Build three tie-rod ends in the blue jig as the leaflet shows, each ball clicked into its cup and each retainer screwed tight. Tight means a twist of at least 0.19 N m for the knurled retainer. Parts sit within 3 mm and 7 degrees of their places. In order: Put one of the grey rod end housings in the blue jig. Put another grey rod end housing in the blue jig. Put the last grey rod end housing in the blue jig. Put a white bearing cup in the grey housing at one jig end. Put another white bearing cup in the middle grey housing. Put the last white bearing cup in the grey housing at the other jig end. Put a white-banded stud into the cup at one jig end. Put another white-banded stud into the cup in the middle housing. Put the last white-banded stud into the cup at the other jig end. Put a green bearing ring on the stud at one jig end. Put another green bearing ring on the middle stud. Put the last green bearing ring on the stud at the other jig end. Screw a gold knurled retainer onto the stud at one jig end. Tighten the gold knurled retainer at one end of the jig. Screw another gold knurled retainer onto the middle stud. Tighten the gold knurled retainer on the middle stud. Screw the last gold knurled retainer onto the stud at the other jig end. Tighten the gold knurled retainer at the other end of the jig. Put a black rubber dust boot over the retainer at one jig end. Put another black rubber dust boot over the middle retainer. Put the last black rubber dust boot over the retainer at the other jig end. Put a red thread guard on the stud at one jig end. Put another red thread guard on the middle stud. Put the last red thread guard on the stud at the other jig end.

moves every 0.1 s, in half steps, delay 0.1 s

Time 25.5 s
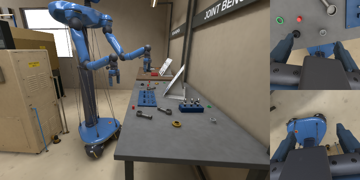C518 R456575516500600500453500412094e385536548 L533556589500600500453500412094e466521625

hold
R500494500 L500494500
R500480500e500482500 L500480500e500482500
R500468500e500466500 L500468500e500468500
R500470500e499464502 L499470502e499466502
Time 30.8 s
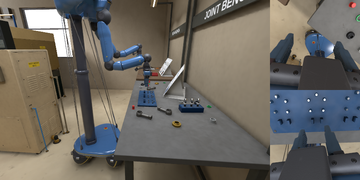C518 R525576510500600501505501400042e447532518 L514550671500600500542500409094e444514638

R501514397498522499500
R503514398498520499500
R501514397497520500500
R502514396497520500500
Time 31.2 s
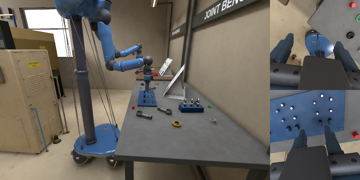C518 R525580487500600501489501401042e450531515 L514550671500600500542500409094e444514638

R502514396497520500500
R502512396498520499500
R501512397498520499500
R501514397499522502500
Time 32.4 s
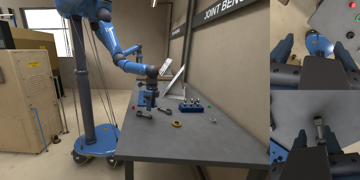C518 R526589424500600501448501415042e473519483 L514550670500600500542500409094e444514638

R500498493
hold
hold
hold
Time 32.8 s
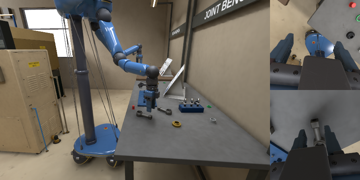C518 R526589422500600500447500415042e474517481 L514550671500600500542500409094e444514638

hold
R499516502500498500500
R499534502498496499500
R500548500498496499500
R500554500500496500500
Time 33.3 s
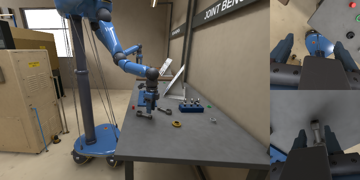C518 R526593422500600500448500414042e474517481 L514550670500600500542500409094e444514638

R500546500
R500534500498498499460
R500518500498500499460
R499506502500500500460
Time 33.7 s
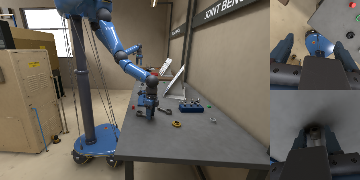C518 R526603422500600500450500413042e476515478 L514550670500600500542500409094e444514638

hold
R500498500500500500470
hold
hold
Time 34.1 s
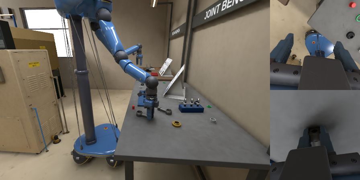C518 R526604423500600500450500413024e477514478 L514550671500600500542500409094e444514638

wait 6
R499498502
hold
hold
hold
R500486500500514500500
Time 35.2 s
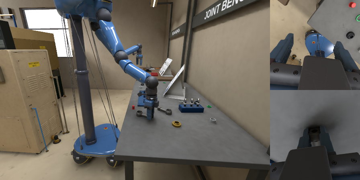C518 R526604423500600500450500413024e476514478 L514550670500600500542500409094e444514638

R499474504500530500500
R496470522500554500500
R490470543500574500500
R487476563502586501500
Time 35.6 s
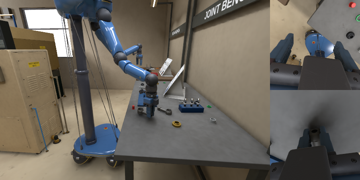C518 R526600425500600499431500428024e474518482 L514550670500600500542500409094e444514638

R485484575502592501500
R485490579500592500500
R483490581501592498500
R483490578503594500500
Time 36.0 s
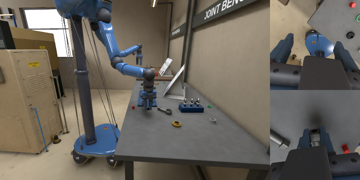C518 R523596440500600499401500488024e465526495 L514550671500600500542500409094e444514638

R483490578503594500500
R485490579500594500500
R485490579500594500500
R485490579503592500500
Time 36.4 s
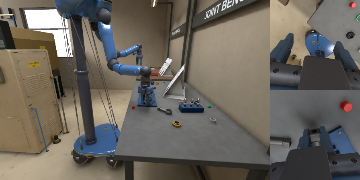C518 R519594458500600499417501556024e455530507 L514550670500600500542500409094e444514638

R485490579503592500500
R484490576501590498500
R485490569501584498500
R489492550501564498500
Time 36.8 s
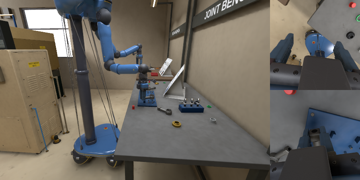C518 R516592475500600499473501596024e446532515 L514550671500600500542500409094e444514638

R494494531501540498500
R498498516501518498500
hold
hold
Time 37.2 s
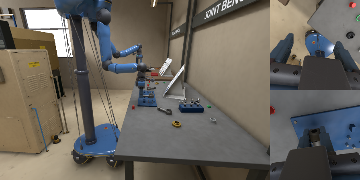C518 R514591483500600499507501600024e442532518 L514550671500600500542500409094e444514638

R498498499500500500500
hold
R500504500
R499512502
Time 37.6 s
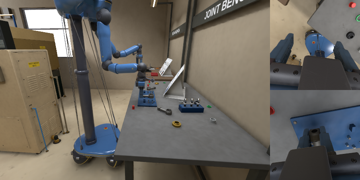C518 R514591483500600500507500600024e442532518 L514550670500600500542500409094e444514638

R497518500
R498522499
R500526500
R500526500
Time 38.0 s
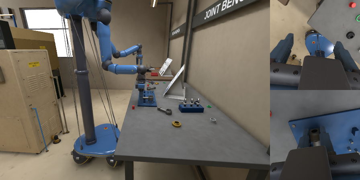C518 R514596483500600500507500600024e442532518 L514550670500600500542500409094e444514638

R500524500
R500520500
R500510500
hold
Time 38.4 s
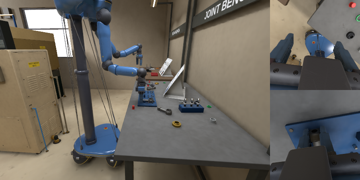C518 R514601483500600500507500600024e442532517 L514550671500600500542500409094e444514638

hold
hold
R499504502500500500514
R499504502500500500512
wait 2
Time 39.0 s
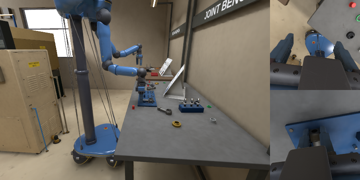C518 R514601483500600500507500600028e442532517 L514550671500600500542500409094e444514638

hold
hold
R498490499
R498474499
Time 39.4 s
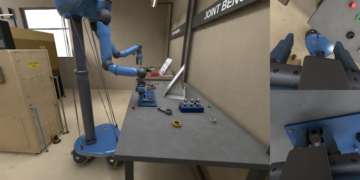C518 R514602483500600500507500600036e442532518 L514550671500600500542500409094e444514638

R502450497
R508422493
R517420485500482500506
R527444475500448500500
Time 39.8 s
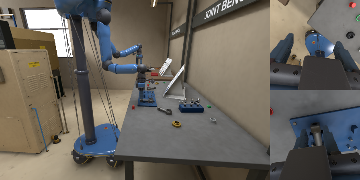C518 R514591482500600499507500600036e442532517 L514550671500600500542500409094e444514638

R533472467502420501500
R538492464500404503500
R541502461500398500500
R543506457500398500500
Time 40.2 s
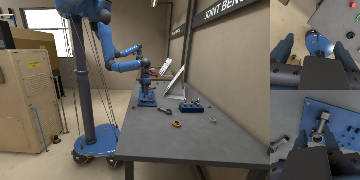C518 R521583476500600500454500589042e451531513 L514550671500600500542500409094e444514638

R546510457500398500500
R546510457500398500500
R546510457498396499500
R547512455498396499500
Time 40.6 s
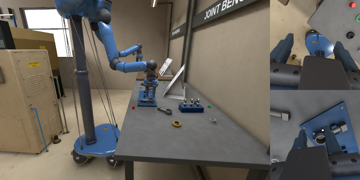C518 R531585466500600500405500530042e462529506 L514550671500600500542500409094e444514638

R544512456500398500500
R543510457500402500500
R538508464500416500500
R527504475500440500500
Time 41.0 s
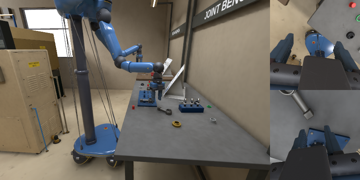C518 R541588457500600500411500454042e473524498 L514550670500600500542500409094e444514638

R514502485498466499500
R504500495
R500498500
R500498500500500500500
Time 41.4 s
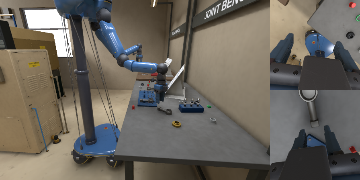C518 R545589453500600500429500430042e478521495 L514550670500600500542500409094e444514638

hold
R500500500
hold
hold
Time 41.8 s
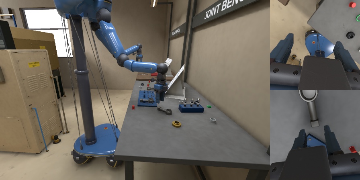C518 R545589453500600500429500430042e478521495 L514550671500600500542500409094e444514638

hold
R499500502
hold
R500500500
hold
R500502500
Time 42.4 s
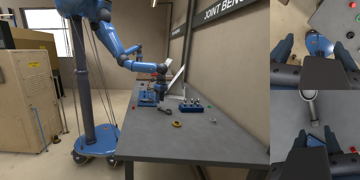C518 R545589453500600500429500430042e478521495 L514550671500600500542500409094e444514638

R498510499
R498520499
R500530500
R500538500
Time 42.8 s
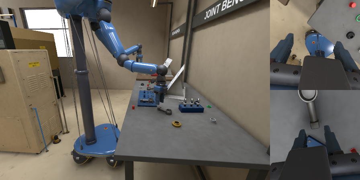C518 R545592453500600500429500430042e478521495 L514550671500600500542500409094e444514638

R500544500500502500500
R501542498
R501532498
R500522500501500498460
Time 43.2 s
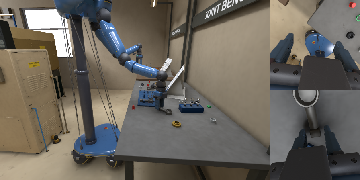C518 R545602453499600500428499431042e481519493 L514550670500600500542500409094e444514638

R500510500500500497460
R500504500498500499460
R499500502500500500460
hold
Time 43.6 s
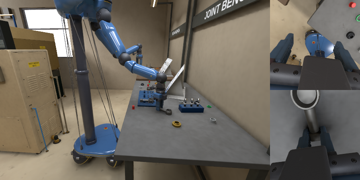C518 R545604453500600500428500431024e481518493 L514550670500600500542500409094e444514638

hold
hold
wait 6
R498482499500496500500
R498462503500490500500
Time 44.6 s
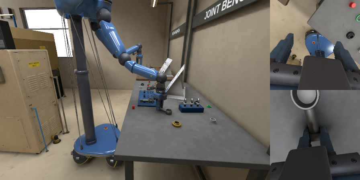C518 R545604453500600500428500430024e481518493 L514550670500600500542500409094e444514638

R490442520500480500500
R476434544500472500500
R463452570500470500500
R456476590500472500500
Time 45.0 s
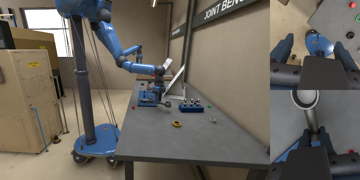C518 R542591459500600500441500419024e475523498 L514550670500600500542500409094e444514638

R451490596500472500500
R451494596500472500500
R451494596500472500500
R451494596500472500500
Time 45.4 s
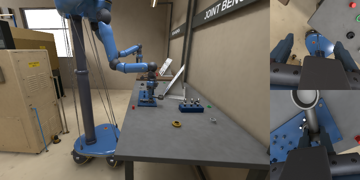C518 R532589480500600500459500409024e459530510 L514550671500600500542500409094e444514638

R451494596502474501500
R452494595502474501500
R454500593500474500500
R457508585500474500500
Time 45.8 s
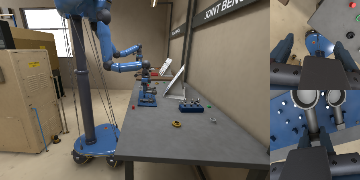C518 R521588501500600499479499402024e445532517 L514550670500600500542500409094e444514638

R472512556501480498500
R488514526501486498500
R497510508
R500504500502498501500
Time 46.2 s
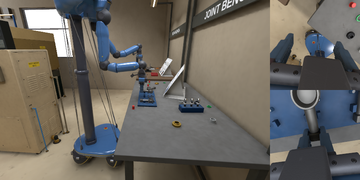C518 R516590512500600499492500400024e436532519 L514550671500600500542500409094e444514638

hold
hold
R499514502500500497500
R499528502
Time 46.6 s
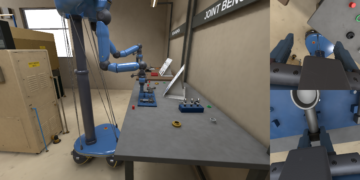C518 R516591511500600500492500400024e437532519 L514550670500600500542500409094e444514638

R499534502
R500532500
R500528500
R500522500
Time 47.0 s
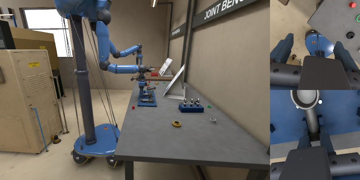C518 R516599512500600500493500400024e436532519 L514550670500600500542500409094e444514638

R500510500
hold
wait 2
R499504502500500500514
R499504502500500500512
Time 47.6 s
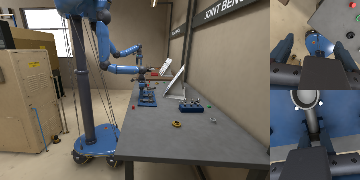C518 R516601512500600500493500400024e437532519 L514550671500600500542500409094e444514638

hold
hold
R500500500
hold
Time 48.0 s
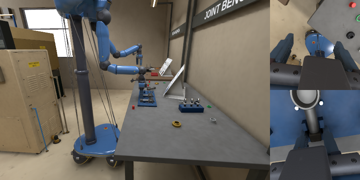C518 R516602512500600500493500400036e437532519 L514550670500600500542500409094e444514638

R500490500
R500476500
R500454500
R502430504
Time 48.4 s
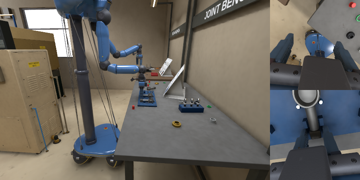C518 R516598512500600500493500400036e436532519 L514550671500600500542500409094e444514638

R511422521500496500500
R526434548499488502500
R540458569499480502506
R547486579500476500500
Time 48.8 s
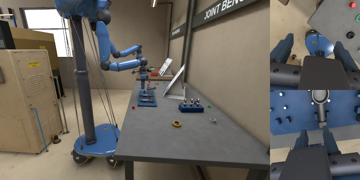C518 R520583519500600499499499400036e439532518 L513550670500600500542500409094e444514638

R551504585502476501500
R551510587502478501500
R551510587501478498500
R550510586501476498500
